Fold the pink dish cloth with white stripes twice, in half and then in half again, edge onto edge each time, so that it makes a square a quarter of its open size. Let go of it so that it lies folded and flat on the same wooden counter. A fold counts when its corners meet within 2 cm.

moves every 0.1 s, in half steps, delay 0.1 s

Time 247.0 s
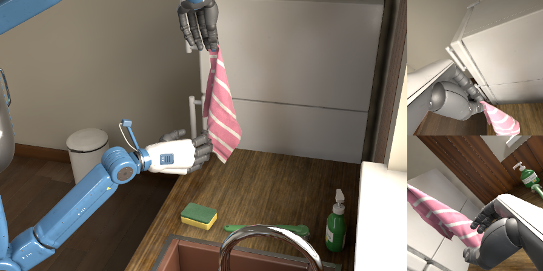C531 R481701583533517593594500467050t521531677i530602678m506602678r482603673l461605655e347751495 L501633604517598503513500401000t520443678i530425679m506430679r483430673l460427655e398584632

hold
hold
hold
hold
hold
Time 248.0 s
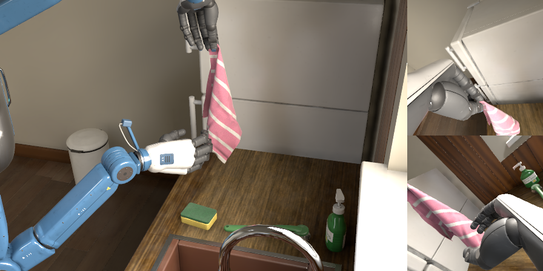C531 R481701583533517593594500467050t521531677i530602678m506602678r482603673l461605655e347751495 L501633604517598503513500401000t520443678i530425679m506430679r483430673l460427655e398584632

hold
hold
hold
hold
hold
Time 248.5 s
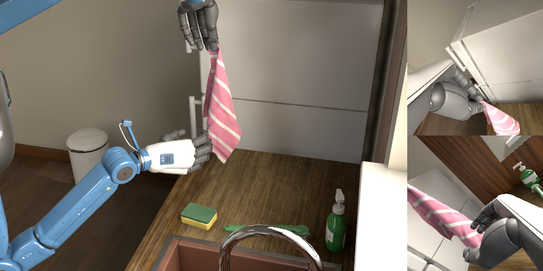C531 R481701583533517593594500467050t521531677i530602678m506602678r482603673l461605655e347751495 L501633604517598503513500401000t520443678i530425679m506430679r483430673l460427655e398584632

hold
hold
hold
hold
hold
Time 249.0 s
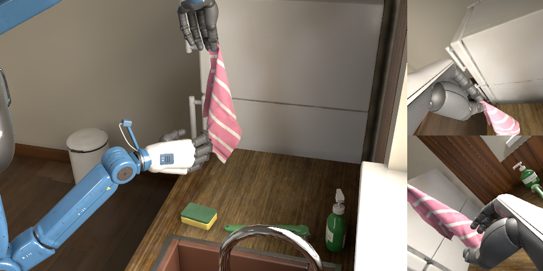C531 R481701583533517593594500467050t521531677i530602678m506602678r482603673l461605655e347751495 L501633604517598503513500401000t520443678i530425679m506430679r483430673l460427655e398584632

hold
hold
hold
hold
hold
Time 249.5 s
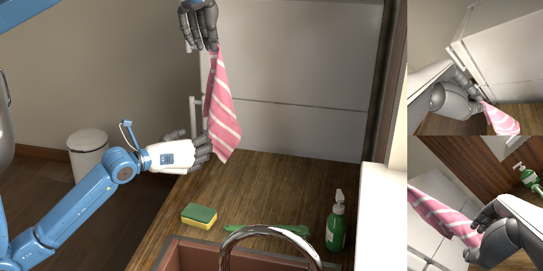C531 R481701583533517593594500467050t521531677i530602678m506602678r482603673l461605655e347751495 L501633604517598503513500401000t520443678i530425679m506430679r483430673l460427655e398584632

hold
hold
hold
hold
hold
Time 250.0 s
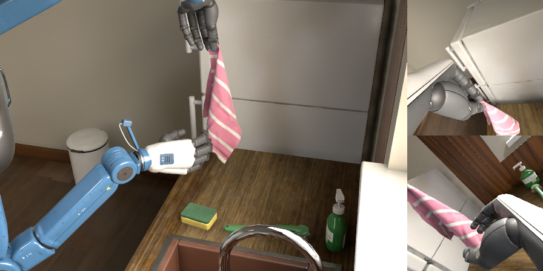C531 R481701583533517593594500467050t521531677i530602678m506602678r482603673l461605655e347751495 L501633604517598503513500401000t520443678i530425679m506430679r483430673l460427655e398584632

hold
hold
hold
hold
hold
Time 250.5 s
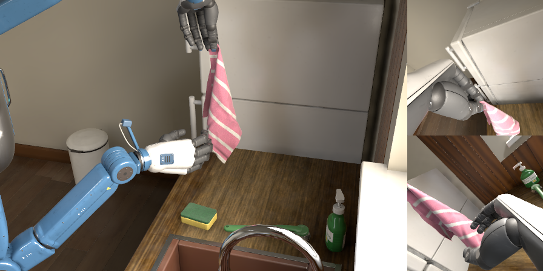C531 R481701583533517593594500467050t521531677i530602678m506602678r482603673l461605655e347751495 L501633604517598503513500401000t520443678i530425679m506430679r483430673l460427655e398584632

hold
hold
hold
hold
hold
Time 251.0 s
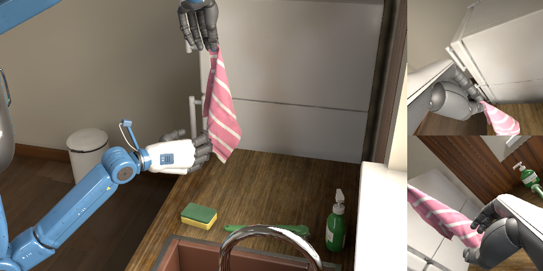C531 R481701583533517593594500467050t521531677i530602678m506602678r482603673l461605655e347751495 L501633604517598503513500401000t520443678i530425679m506430679r483430673l460427655e398584632

hold
hold
hold
hold
hold
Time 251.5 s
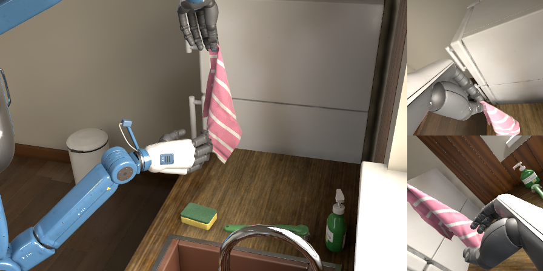C531 R481701583533517593594500467050t521531677i530602678m506602678r482603673l461605655e347751495 L501633604517598503513500401000t520443678i530425679m506430679r483430673l460427655e398584632

hold
hold
hold
hold
hold
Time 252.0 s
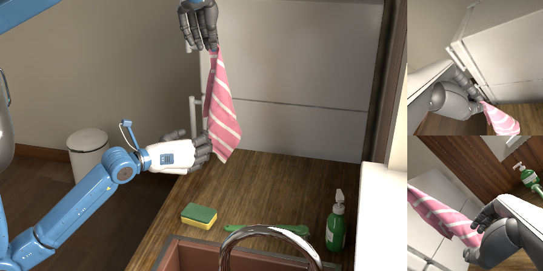C531 R481701583533517593594500467050t521531677i530602678m506602678r482603673l461605655e347751495 L501633604517598503513500401000t520443678i530425679m506430679r483430673l460427655e398584632

hold
hold
hold
hold
hold
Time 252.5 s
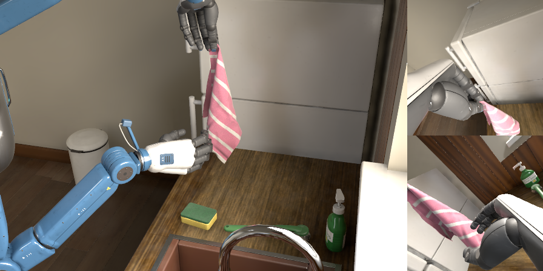C531 R481701583533517593594500467050t521531677i530602678m506602678r482603673l461605655e347751495 L501633604517598503513500401000t520443678i530425679m506430679r483430673l460427655e398584632

hold
hold
hold
hold
hold
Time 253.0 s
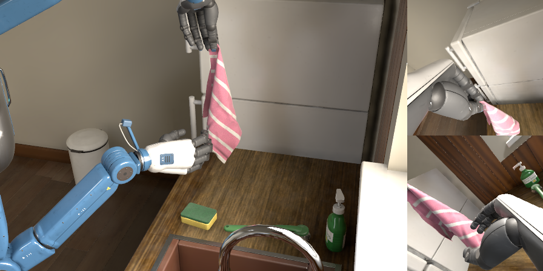C531 R481701583533517593594500467050t521531677i530602678m506602678r482603673l461605655e347751495 L501633604517598503513500401000t520443678i530425679m506430679r483430673l460427655e398584632

hold
hold
hold
hold
hold
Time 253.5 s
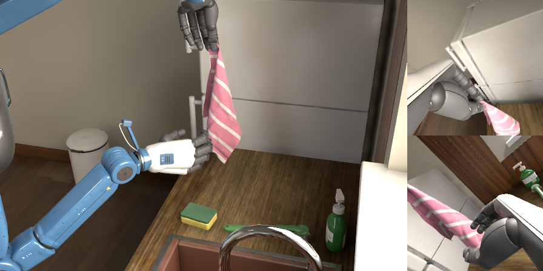C531 R481701583533517593594500467050t521531677i530602678m506602678r482603673l461605655e347751495 L501633604517598503513500401000t520443678i530425679m506430679r483430673l460427655e398584632

hold
hold
hold
hold
hold
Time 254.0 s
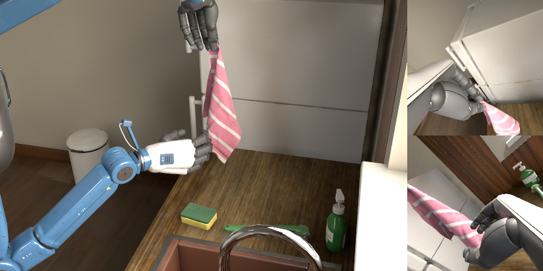C531 R481701583533517593594500467050t521531677i530602678m506602678r482603673l461605655e347751495 L501633604517598503513500401000t520443678i530425679m506430679r483430673l460427655e398584632

hold
hold
hold
hold
hold
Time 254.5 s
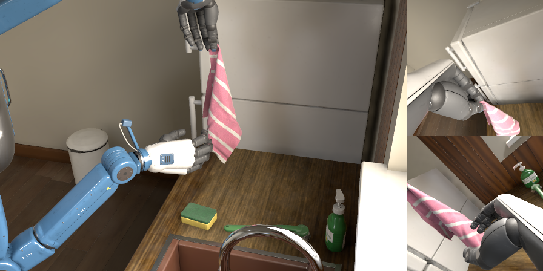C531 R481701583533517593594500467050t521531677i530602678m506602678r482603673l461605655e347751495 L501633604517598503513500401000t520443678i530425679m506430679r483430673l460427655e398584632

Re516498480
Re528496455
Re534492442
Re536490440
Re538488442
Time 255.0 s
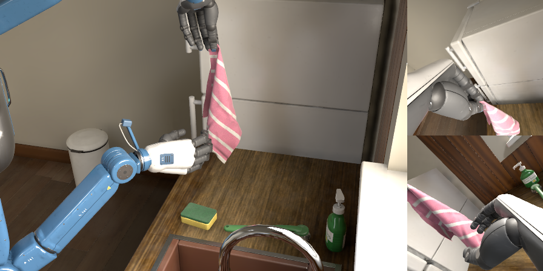C531 R481701583533517593594500467050t521531677i530602678m506602678r482603673l461605655e352749484 L501633604517598503513500401000t520443678i530425679m506430679r483430673l460427655e398584632

Re538486442
R498496502e539482444
Re541480446
Re541480446
Re541480446
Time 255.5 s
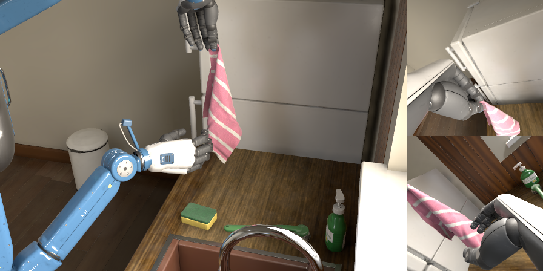C531 R481701583533517593594500467050t521531677i530602678m506602678r482603673l461605655e360745470 L501633604518598503513500401000t520443678i530425679m506430679r483430673l460427655e398584632

Re543478447
Re543476449
Re543472451
Re544470453
Re544470455
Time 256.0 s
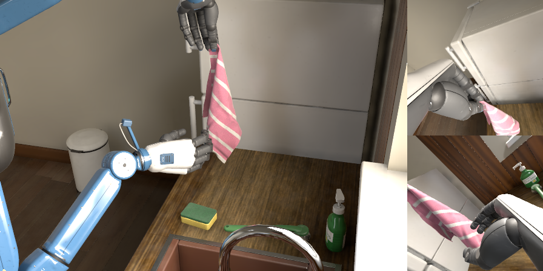C531 R481701583533517593594500467050t521531677i530602678m506602678r482603673l461605655e370738457 L501633604518598503513500401000t520443678i530425679m506430679r483430673l460427655e398584632

Rt500502500r500499500l500499500e544468457
R494496505500502500500t500505500i500496500m500496500r500495500l500496500e532482479
R491492511500506500500t500506500i500495500m500493500r500494500l500495500e508506515
R484488524498514498500t500505500i500495500m500495500r500494500l500495500e484536562
R479482534498522498500t500504500i500495500m500495500r500494500l500495500e476552599
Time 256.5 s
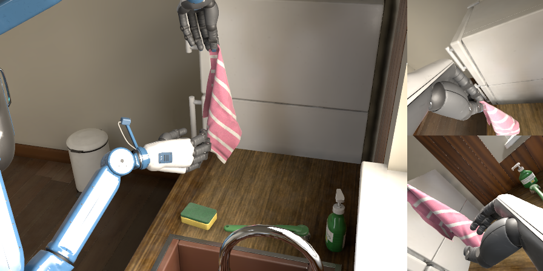C531 R481700585538517591592500461039t521537677i530597678m506597678r482597673l461600655e373738457 L501633604517598503513500401000t520443678i530425679m506430679r483430673l460427655e398584632

R478482544500530500500t500504500i500495500m500496500l500495500e480552619
R483482548500534500500t500502500i500499500m500499500e491544626
R487482548500536500500t501508498i500496499m500498499e487536634
R492488545500536500500t500501500i500499500m500499500e487528634
R500492544500530500500t500505499i500497500m500498500e513514605
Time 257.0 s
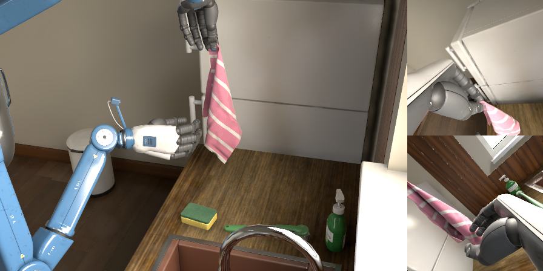C531 R478696595564518575576500435027t522544676i530592678m506593677r482593673l461595655e367749490 L501633604517598503513500401000t520443678i530425679m506430679r483430673l460427655e398584631

R512494543500522500500t500507498i500496499m500498500e543502570
R528496541502514500500t500499500i500499500m500501500e574490541
R540498540500508500500t500495501i500502500m500501500e597482522 L498498500
R539498532500506500500i500503501e584482516
R528496521500504500500e550486517
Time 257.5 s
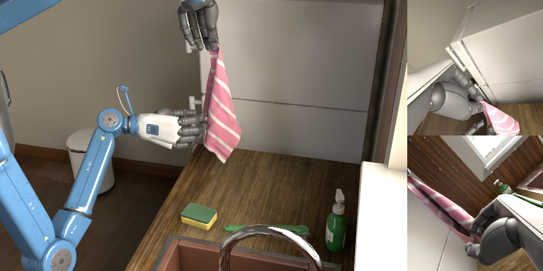C531 R487695605574517565566500425029t522542676i530592678m506593677r482593673l461595655e384747502 L501634604517598503513500401000t520443678i530425679m506430679r483430673l460427655e398585631

R511496513
hold
hold
hold
hold
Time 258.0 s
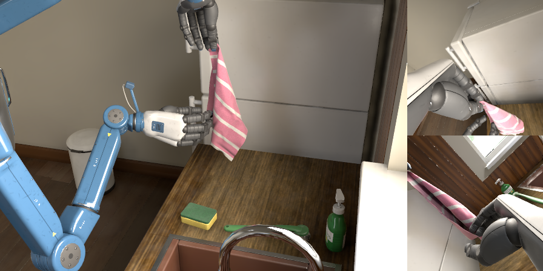C531 R489695606574517565566500424030t522541676i530592678m506593677r482593673l461595655e387746503 L501633604518598503513500401000t520443678i530425679m506430679r483430673l460427655e398584631

hold
hold
hold
hold
hold
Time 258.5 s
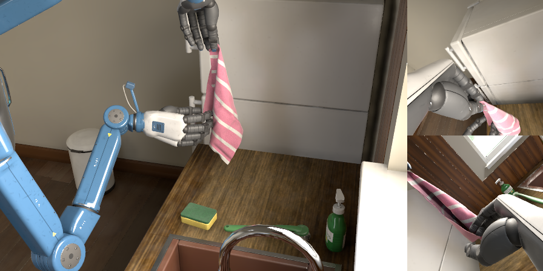C531 R489695606574517565566500425030t522541676i530592678m506593677r482593673l461595655e387746503 L501633604517598503513500401000t520443678i530425679m506430679r483430673l460427655e398584631

hold
hold
hold
hold
hold
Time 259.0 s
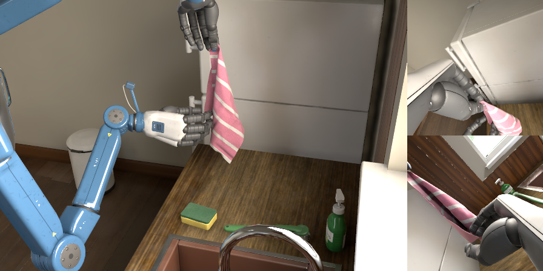C531 R489695606574517565566500425030t522541676i530592678m506593677r482593673l461595655e387746503 L501633604517598503513500401000t520443678i530425679m506430679r483430673l460427655e398584631

hold
hold
hold
hold
hold
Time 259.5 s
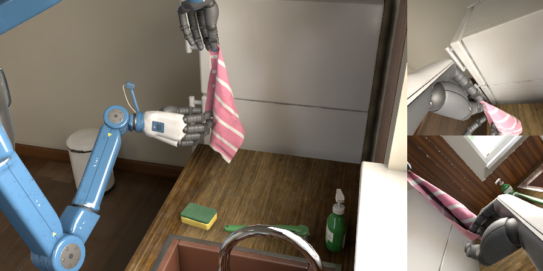C531 R489695606574517565566500425030t522541676i530592678m506593677r482593673l461595655e387746503 L501633604517598503513500401000t520443678i530425679m506430679r483430673l460427655e398584631

hold
hold
hold
hold
hold
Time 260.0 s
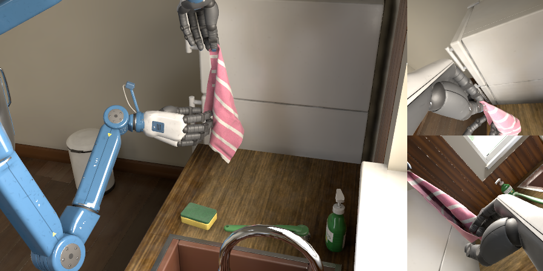C531 R489695606574517565566500425030t522541676i530592678m506593677r482593673l461595655e387746503 L501633604517598503513500401000t520443678i530425679m506430679r483430673l460427655e398584631

hold
hold
hold
hold
hold
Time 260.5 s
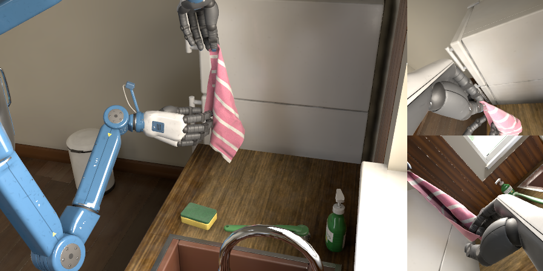C531 R489695606574517565566500425030t522541676i530592678m506593677r482593673l461595655e387746503 L501633604517598503513500401000t520443678i530425679m506430679r483430673l460427655e398584631

hold
hold
hold
hold
hold
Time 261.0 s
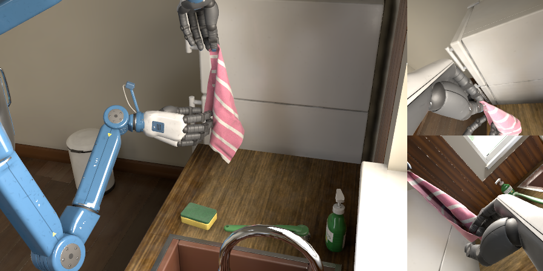C531 R489695606574517565566500425030t522541676i530592678m506593677r482593673l461595655e387746503 L501633604517598503513500401000t520443678i530425679m506430679r483430673l460427655e398584631

hold
hold
hold
hold
hold
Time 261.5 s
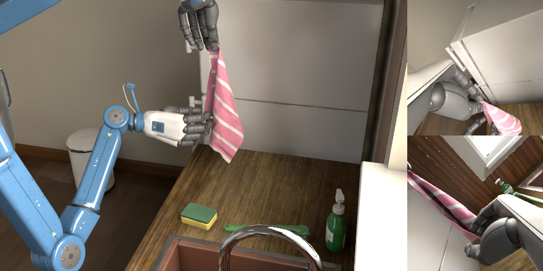C531 R489695606574517565566500425030t522541676i530592678m506593677r482593673l461595655e387746503 L501633604517598503513500401000t520443678i530425679m506430679r483430673l460427655e398584631

hold
hold
hold
hold
hold
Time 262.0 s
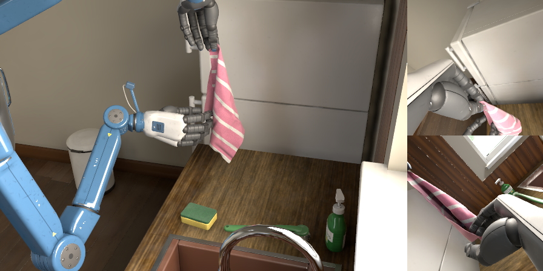C531 R489695606574517565566500425030t522541676i530592678m506593677r482593673l461595655e387746503 L501633604517598503513500401000t520443678i530425679m506430679r483430673l460427655e398584631

hold
hold
hold
hold
hold
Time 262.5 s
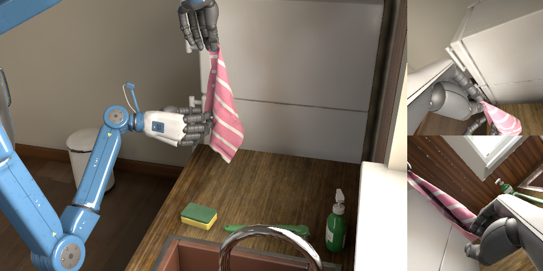C531 R489695606574517565566500425030t522541676i530592678m506593677r482593673l461595655e387746503 L501633604517598503513500401000t520443678i530425679m506430679r483430673l460427655e398584631

hold
hold
hold
hold
hold
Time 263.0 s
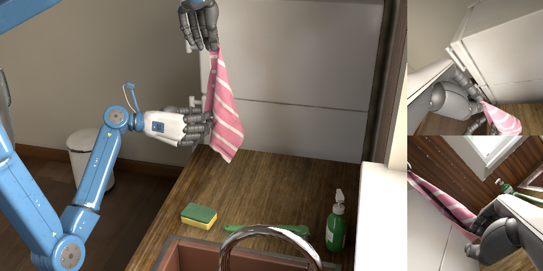C531 R489695606574517565566500425030t522541676i530592678m506593677r482593673l461595655e387746503 L501633604517598503513500401000t520443678i530425679m506430679r483430673l460427655e398584631

R505500506t500501500i500498500m500499500r500498500l500499500
R511504509t500503500i500496500m500496500r500496500l500497500
R507504507t500504501i500494500r500494500l500495500
Rt500504500i500494500m500496500r500494500l500495500
Rt500504500i500494500m500496500r500494500l500495500
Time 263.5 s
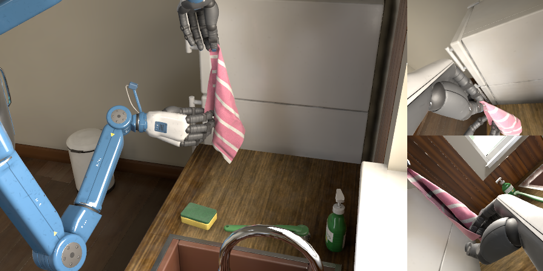C531 R491696608574517565566500425021t522545677i530586678m506589678r482587673l461591655e387746504 L501634604517598503513500401000t520443678i530425679m506430679r483430673l460427655e398584631

R496496500t500505500i500494500m500496501r500494500l500495500
Ri500494500m500496500r500494500l500495500
Rt500504500i500494500m500495500r500494500l500495500
Rt499505500i500494500m500495500r500494500l500495500
Rt499505500i500494500m500495500r500494499l501495500
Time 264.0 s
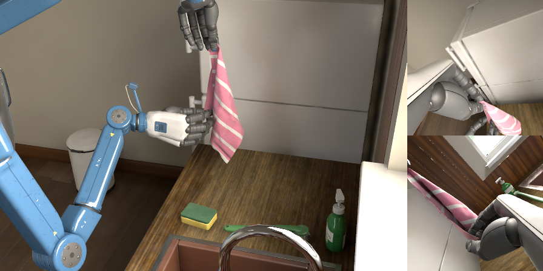C531 R491696608574517565566500425006t522552677i530577679m506581678r482577673l460583655e387746504 L501633604517598503513500401000t520443678i530425679m506430679r483430673l460427655e398584631

Rt500505500i500493499m500495500r500494499l501495500
Rt500505500i500494499m500495500r500495500l500495500
Rt500506500m500495500l500495500
Rt500508499m500495500l500495500
Rt500504499m500494500
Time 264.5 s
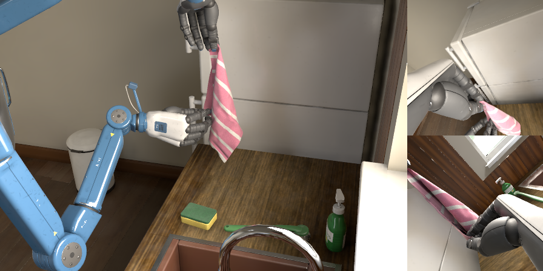C531 R491696608574517565566500425000t521555678i530574679m506573678r482570673l461574655e387746504 L501633604517598503513500401000t520443678i530425679m506430679r483430673l460427655e398584631

Rt501509497i499493498m500499499
Rt502515496i499490497m500499499
Rt502521494i499488496m500498498
Rt502521493
hold
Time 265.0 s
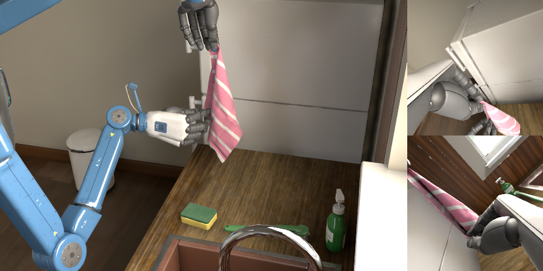C531 R491696608574517565566500425000t520557678i531574679m505571677r482570673l461573655e387746504 L501633604517598503513500401000t520443678i530425679m506430679r483430673l460427655e398584631

hold
hold
hold
hold
hold
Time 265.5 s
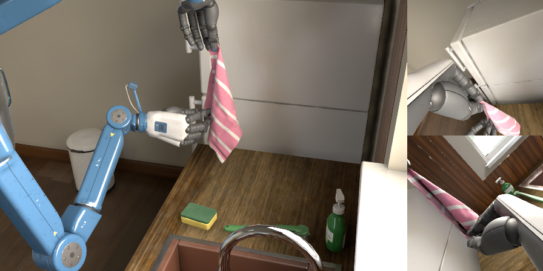C531 R491696608574517565566500425000t520557678i531573679m505571677r482570673l461573655e387746504 L501633604517598503513500401000t520443678i530425679m506430679r483430673l460427655e398584631

hold
hold
hold
hold
hold
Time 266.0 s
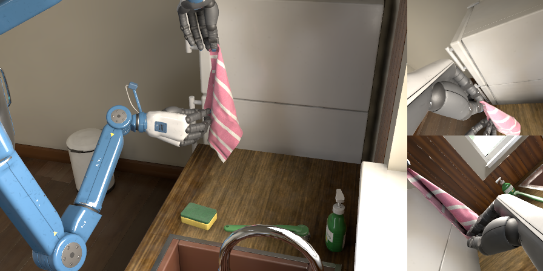C531 R491696608574517565566500425000t520557678i531573679m505571677r482570673l461573655e387746504 L501633604517598503513500401000t520443678i530425679m506430679r483430673l460427655e398584631

hold
hold
hold
hold
hold
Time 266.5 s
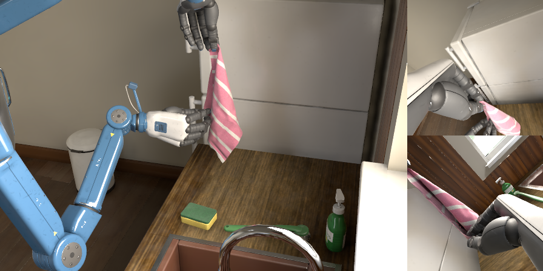C531 R491696608574517565566500425000t520557678i531573679m505571677r482570673l461573655e387746504 L501633604517598503513500401000t520443678i530425679m506430679r483430673l460427655e398584631

hold
hold
hold
hold
hold
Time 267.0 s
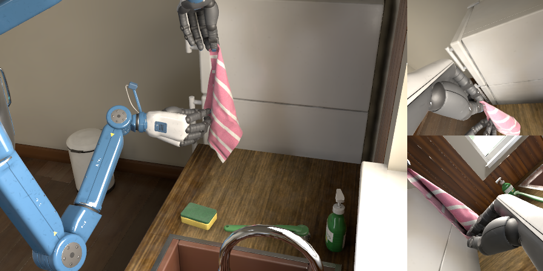C531 R491696608574517565566500425000t520557678i531573679m505571677r482570673l461573655e387746504 L501633604517598503513500401000t520443678i530425679m506430679r483430673l460427655e398584631

hold
hold
hold
hold
hold
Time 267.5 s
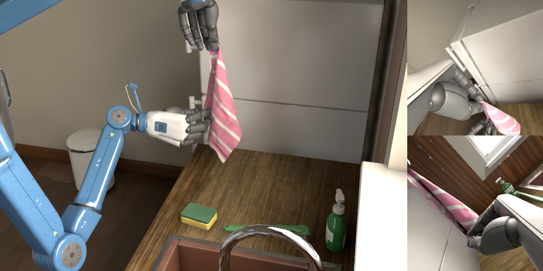C531 R491696608574517565566500425000t520557678i531573679m505571677r482570673l461573655e387746504 L501633604517598503513500401000t520443678i530425679m506430679r483430673l460427655e398584631

hold
hold
hold
hold
hold
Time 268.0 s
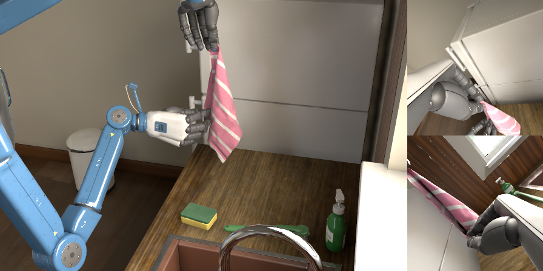C531 R491696608574517565566500425000t520557678i531573679m505571677r482570673l461573655e387746504 L501633604517598503513500401000t520443678i530425679m506430679r483430673l460427655e398584631

hold
hold
hold
hold
hold
